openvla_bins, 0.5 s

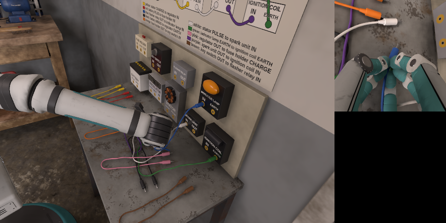R -39 81 762, -5 14 99, 95 33 0, 8, tips 0 -12 147, 11 -4 147, 7 10 147, -7 10 147, -12 -4 147. Base. Camera 553, 5 -80 -59

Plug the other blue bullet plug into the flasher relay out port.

131 116 140 129 129 130 0 128 128 128 128 128 128 128 128 128 129 127 128 129 129 128 128 128 128
